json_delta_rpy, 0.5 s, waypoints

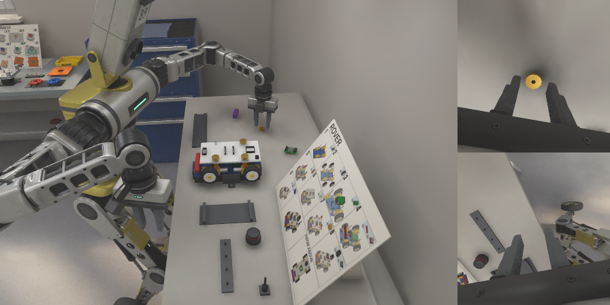R 329 -360 184, 0 -1 -100, -99 -14 0, 32. L 425 367 33, 0 0 -100, 99 -12 0, 39. Base. Camera 665 -789 753, -26 76 -59, 95 30 -3

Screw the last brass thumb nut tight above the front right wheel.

{"left": {"position": {"x": 0.1, "y": 0.6, "z": -14.9}}}
